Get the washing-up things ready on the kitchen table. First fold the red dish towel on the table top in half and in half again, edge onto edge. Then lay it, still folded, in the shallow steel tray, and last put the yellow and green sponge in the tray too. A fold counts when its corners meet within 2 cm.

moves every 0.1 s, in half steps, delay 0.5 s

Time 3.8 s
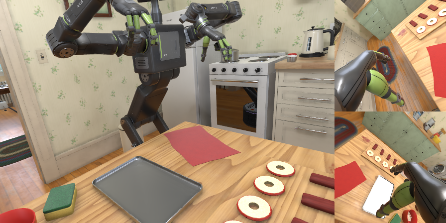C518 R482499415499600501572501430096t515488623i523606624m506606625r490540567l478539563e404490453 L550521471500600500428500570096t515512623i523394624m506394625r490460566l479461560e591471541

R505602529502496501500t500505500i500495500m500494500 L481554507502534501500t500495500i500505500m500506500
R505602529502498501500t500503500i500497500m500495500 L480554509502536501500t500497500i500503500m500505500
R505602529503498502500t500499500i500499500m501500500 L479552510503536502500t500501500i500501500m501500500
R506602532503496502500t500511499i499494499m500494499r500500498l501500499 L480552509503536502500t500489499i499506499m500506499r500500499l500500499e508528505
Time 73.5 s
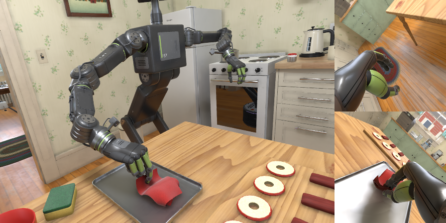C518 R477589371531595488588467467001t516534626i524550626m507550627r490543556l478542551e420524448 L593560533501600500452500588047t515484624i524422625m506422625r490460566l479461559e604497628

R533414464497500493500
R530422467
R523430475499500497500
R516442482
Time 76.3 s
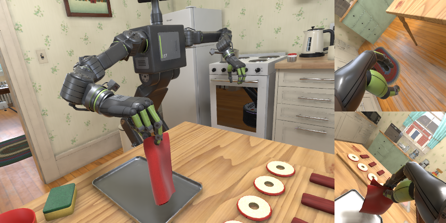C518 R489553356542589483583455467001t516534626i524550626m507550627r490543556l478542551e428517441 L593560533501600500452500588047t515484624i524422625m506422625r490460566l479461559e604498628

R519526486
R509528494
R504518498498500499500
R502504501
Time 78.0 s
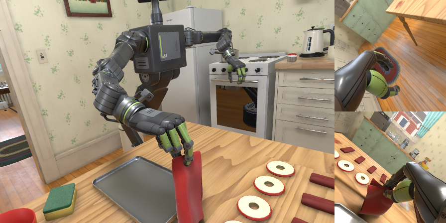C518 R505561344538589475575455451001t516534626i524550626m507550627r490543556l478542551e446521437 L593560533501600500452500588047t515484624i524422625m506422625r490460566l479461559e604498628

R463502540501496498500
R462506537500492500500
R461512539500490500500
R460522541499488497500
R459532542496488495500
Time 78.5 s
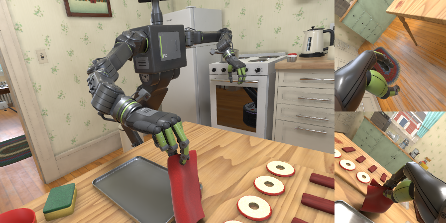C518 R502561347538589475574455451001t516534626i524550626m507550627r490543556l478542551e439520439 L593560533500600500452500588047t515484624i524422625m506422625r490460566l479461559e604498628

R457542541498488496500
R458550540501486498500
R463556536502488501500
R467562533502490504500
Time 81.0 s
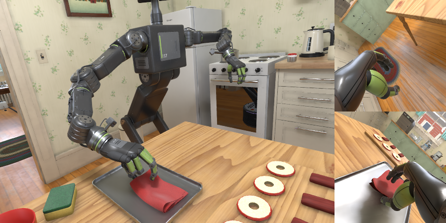C518 R476589373532594489588466468046t515516624i524577626m506577625r490541563l479540557e419528450 L593560533501600500452500588047t515484624i524422625m506422625r490460566l479461559e604498628

R500496504504500512500
R498494503505500515500
R497494505506500516500
R497494508507500519500
R496490510506500520500
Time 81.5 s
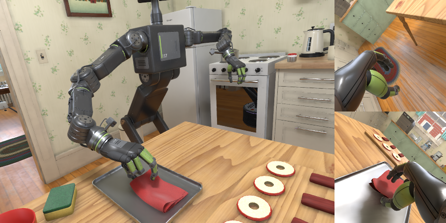C518 R476589373532594489588466468047t515516624i524578625m506578625r490540566l479540559e419528450 L593560533501600500452500588047t515484624i524422625m506422625r490460566l479461559e604498628

R496486510507500519500
R495478508506500516500
R494460510504500509500
R492446509501504506500
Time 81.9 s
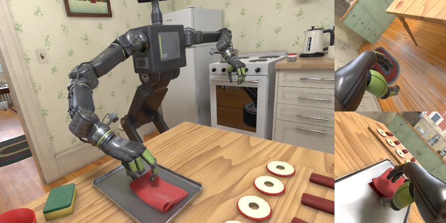C518 R475589374521597493592478467047t515516624i524578625m506578625r490540566l478539560e418524449 L593560533501600500452500588047t515484624i524422625m506422625r490460566l479461559e604498628

R497446505501516503500
R504458498502528504500
R509476494504534505500
R511488490502536504500
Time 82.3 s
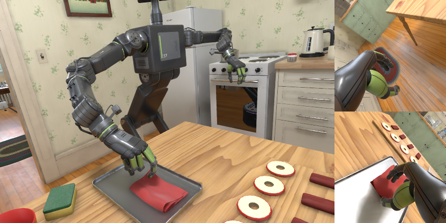C518 R473586375509600498594491466047t515516624i524578625m506578625r490540566l478539560e418519447 L593560533501600500452500588047t515484624i524422625m506422625r490460566l479461559e604498628

R513496491502538504500
R513498491502538504500
R513498491503536502500
R513500491503536502500
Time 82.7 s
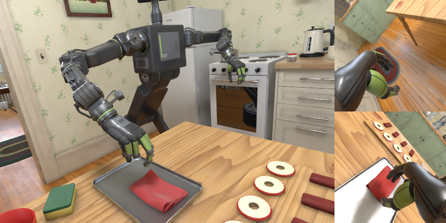C518 R473576375505600498588495453047t515516624i524578625m506578625r490540566l478539560e413510448 L593560533501600500452501588047t515484624i524422625m506422625r490460566l479461559e604498628

R515500491505538503500
R515500491505538503500
R514500490503538502500
R514500490502536501500
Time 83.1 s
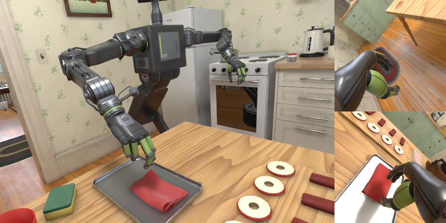C518 R475576373501600499572498431047t515516624i524578625m506578625r490540566l478539560e413509448 L593560533501600500452500588047t515484624i524422625m506422625r490460566l479461559e604498628

R514500490502536501500
R514502490503538502500
R515502491504538500500
R515500491504536500500
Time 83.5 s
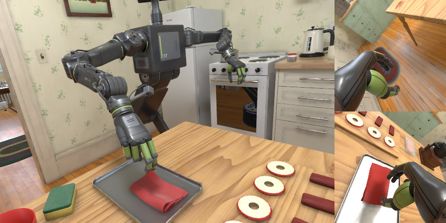C518 R478577370499600502550502414047t515516624i524578625m506578625r490540566l478539560e416511446 L593560533501600500452500588047t515484624i524422625m506422625r490460566l479461559e604498628

R514500493502536501500e536514488
R514502493502536501500e539512487
R513502491504536500500
R512502493504534500500
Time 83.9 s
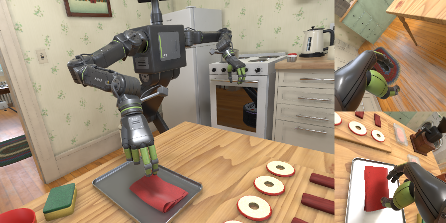C518 R481578368499600504525504403047t515516624i524578625m506578625r490540566l478539560e421516444 L593560533501600500452500588047t515484624i524422625m506422625r490460566l479461559e604498628

R508498495502520501500
hold
hold
R500498504
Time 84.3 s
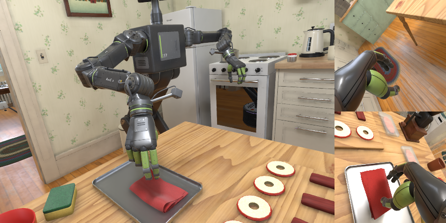C518 R484578366501600507498507400047t515516624i524578625m506578625r490540566l478539560e429519441 L593560533501600500452500588047t515484624i524422625m506422625r490460566l479461559e604497628

hold
R499500502500504500500
R497504498500516500500
R496508495500528500500
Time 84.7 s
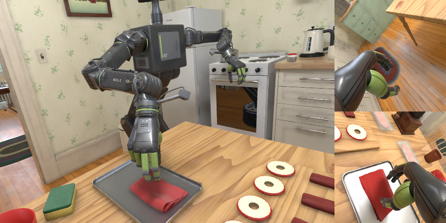C518 R486579364501600508485508401047t515516624i524578625m506578625r490540566l478539560e435521440 L593560533500600500452500588047t515484624i524422625m506422625r490460566l479461559e604497628

R496510495498532499500
R496512495500534500500
R496512495500534500500
R499514494500532500500
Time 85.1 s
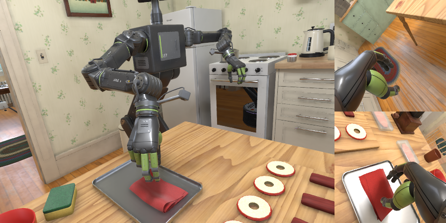C518 R486579365501600508483508402047t515516624i524578625m506578625r490540566l478539560e435521440 L593560533501600500452500588047t515484624i524422625m506422625r490460566l479461559e604497628

R498518496500526500500
R497520498500520500500
R497518501
R499514502
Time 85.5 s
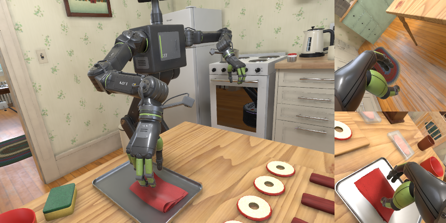C518 R485582363504600508460508409047t515516624i524578625m506578625r490540566l478539560e440524439 L593560533501600500452500588047t515484624i524422625m506422625r490460566l479461559e604497628

R501512503
R504512505
R506510509
R506508509
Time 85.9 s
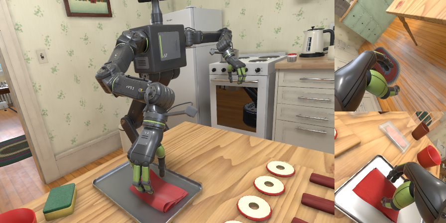C518 R484586362505600507445508417047t515516624i524578625m506578625r490540566l478539560e447526439 L593560533500600500452500588047t515484624i524422625m506422625r490460566l479461559e604497628

R505506508
R503502507
R501498506
R501494503
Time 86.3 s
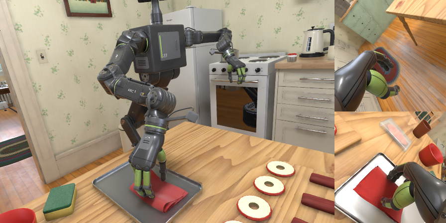C518 R485590362505600507444508417047t515516624i524578625m506578625r490540566l478539560e448527439 L593560533501600500452501588047t515484624i524422625m506422625r490460566l479461559e604497628

R499486502
R500480500
R505476492
R513476480
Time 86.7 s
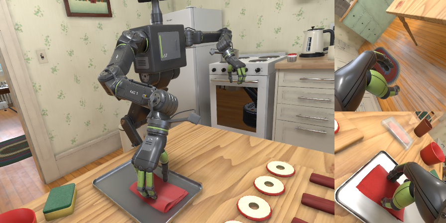C518 R486591363505600507444508417047t515516624i524578625m506578625r490540566l478539560e449528440 L593560533500600500452500588047t515484624i524422625m506422625r490460566l479461559e604497628

R522484466
R525494461
R520504472
R513510487
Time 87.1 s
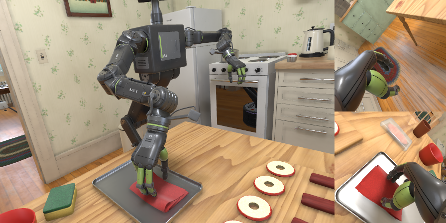C518 R486589363505600507444508417047t515516624i524578625m506578625r490540566l478539560e448528440 L593560533500600500452500588047t515484624i524422625m506422625r490460566l479461559e604497628

R507512497
R505510503
R503510507
R506510509
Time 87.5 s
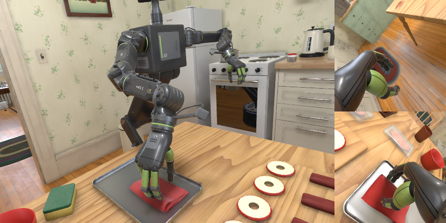C518 R491586356505600507444509417047t515516624i524578625m506578625r490540566l478539560e459525438 L593560533501600500452500588047t515484624i524422625m506422625r490460566l479461559e604497628

R506506509
R505502508
R501498506
R498494503500502500500
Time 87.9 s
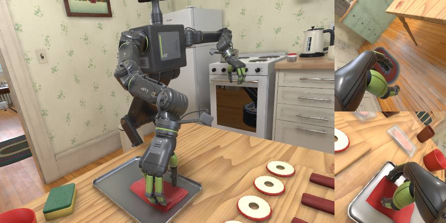C518 R492589355505600507444508417047t515516624i524578625m506578625r490540566l478539560e465525438 L593560533501600500452501588047t515484624i524422625m506422625r490460566l479461559e604497628

R499486502
R499478502
R497468505
R489462510
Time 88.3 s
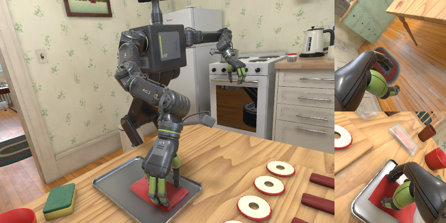C518 R494591356505600507445508417047t515516624i524578625m506578625r490540566l478539560e465526439 L593560533500600500452500588047t515484624i524422625m506422625r490460566l479461559e604497628

R475460520e441492496
R462464533e420492499
R456470539
R460476536
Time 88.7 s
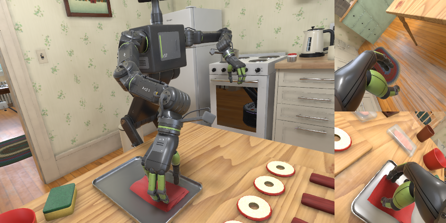C518 R494588357505600507444508418047t515516624i524578625m506578625r490540566l478539560e464525438 L593560533500600500452500588047t515484624i524422625m506422625r490460566l479461559e604497628

R475486520
R493496507
hold
hold
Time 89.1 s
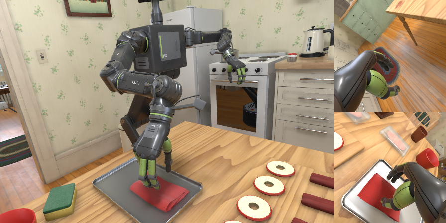C518 R488580361505600506444508418047t515516624i524578625m506578625r490540566l478539560e452524438 L593560533500600500452500588047t515484624i524422625m506422625r490460566l479461559e604498628

R465490499497510501500t500493500i500507500m500507500
R431484496496522502500t500481500i500519500m500519500
R411480495495528504500t500478500i500521500m500522500
R406480495497530505500
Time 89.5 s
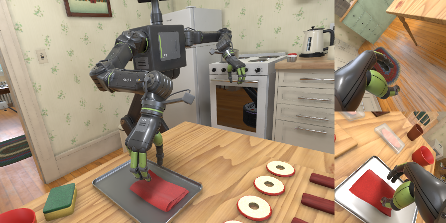C518 R484578365505600506444508418047t515516624i524578625m506578625r490540566l478539560e443523439 L593560533501600500452501588047t515484624i524422625m506422625r490460566l479461559e604498628

R402482494497532505500
R403484493498532503500
R402490494498532503500
R403492495498530503500
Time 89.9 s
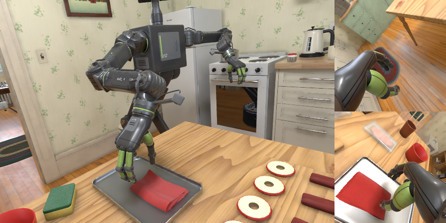C518 R475577364504600504435506424074t515503625i524592626m506591626r490540566l478539560e439522439 L593560533500600500452501588047t515484624i524422625m506422625r490460566l479461559e604498628

R402496497498530503500
R402500497499530502500
R414504497500526500500
R426504498500522500500
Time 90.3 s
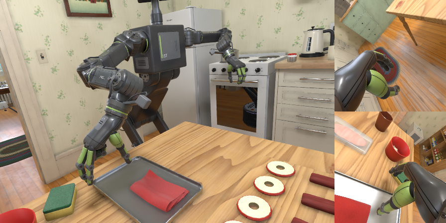C518 R454574362502600501419502441094t515492624i524601625m506601625r490540566l478539560e431519441 L593560533500600500452500588047t515484624i524422625m506422625r490460566l479461559e604498628

R441504500500518500500
R452502500499514502500
R473500502
hold
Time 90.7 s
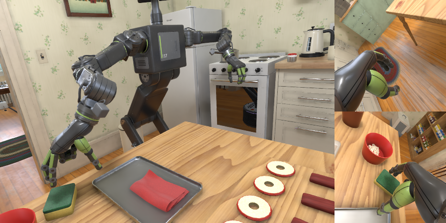C518 R433574361500600500408500460094t515492624i524601625m506601625r490540566l478539560e426517442 L593560533501600500452500588047t515484624i524422625m506422625r490460566l479461559e604498628

R501496503500500500500
hold
R502500501
R503520502
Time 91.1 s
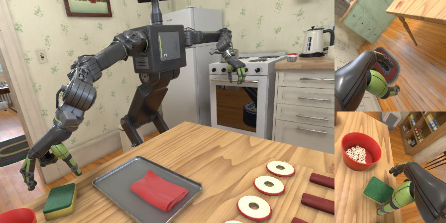C518 R420575360500600500404500472094t515492624i524601625m506601625r490540566l478539560e425516442 L593560533501600500452500588047t515484624i524422625m506422625r490460566l479461559e604498628

R506540502
R504546500
R503542502
R501536503
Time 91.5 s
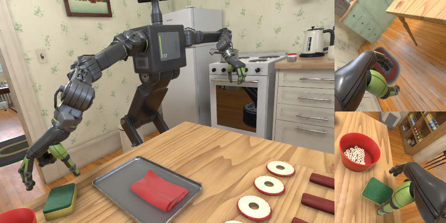C518 R420575360500600500404500472094t515492624i524601625m506601625r490540566l478539560e425516442 L593560533501600500452500588047t515484624i524422625m506422625r490460566l479461559e604498628

R501530503
R499524502
R501518503
R501508503
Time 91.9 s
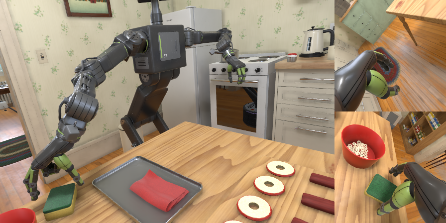C518 R421584360500600500404500472094t515492624i524601625m506601625r490540566l478539560e429520442 L593560533501600500452500588047t515484624i524422625m506422625r490460566l479461559e604498628

hold
hold
hold
Rt500511500i500488500m500489500
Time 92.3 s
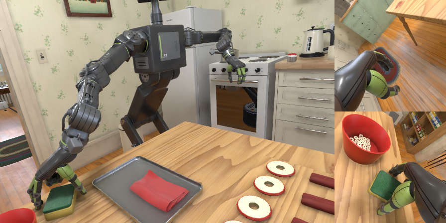C518 R421591360500600500404500472094t515492624i524601625m506601625r490540566l478539560e432523442 L593560533501600500452500588047t515484624i524422625m506422625r490460566l479461559e604498628

R499498502
Rt500510500i500490500m500489500
Rt500509500i500490500m500488500
Rt500511500i500489500m500488500
Rt500510500i500490500m500490500
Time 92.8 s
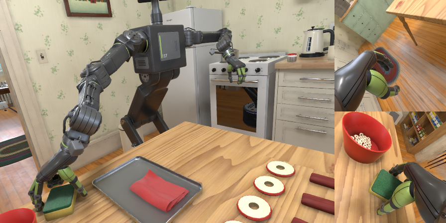C518 R421592360500600500404500472093t515493624i524600626m506601625r490540566l478539560e433524442 L593560533501600500452500588047t515484624i524422625m506422625r490460566l479461559e604498628

Rt500501500i499501500m500500499
R500494500t501506500i499501500m500499499r500501499l501501498
R499484502t501511500i499499500m500497499r500500497
R501472503i500496499l501500497e485482498
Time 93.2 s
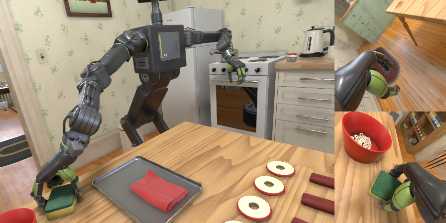C518 R421592360500600500404500472063t515507625i524584626m506584626r490540566l478539560e433524442 L593560533501600500452500588047t515484624i524422625m506422625r490460566l479461559e604498628

R501460503t500510499i500494499m500493499r500500497l501500497
R501450503i500493499r500500497
R500442504t500510499m500492499r500500497l500500498
R498440503t500511499i499493500r500500497l500500498
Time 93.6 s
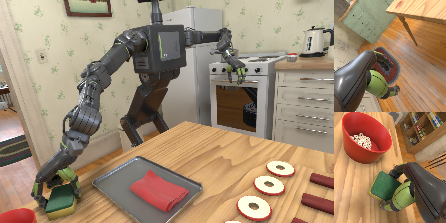C518 R421591360500600500404500471060t515508625i524583626m506583625r490540565l479539559e433524441 L593560533501600500452500588047t515484624i524422625m506422625r490460566l479461559e604498628

R499460502t500512499m500493499l500500498
Rr500501497l500501498
hold
hold
